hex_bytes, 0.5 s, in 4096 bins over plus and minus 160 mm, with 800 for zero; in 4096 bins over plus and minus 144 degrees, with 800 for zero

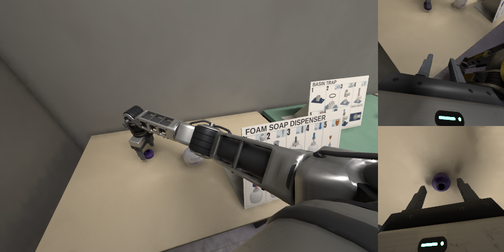R -201 489 380, 1 100 0, 27 0 96, 76. L -330 377 -9, 44 64 63, 82 0 -57, 39. Base. Head -25 41. Camera 526, 0 66 75, 100 0 0

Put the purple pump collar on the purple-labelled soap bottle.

7FE7FF8EC8008008004FA800800800800800800A42800800800800800
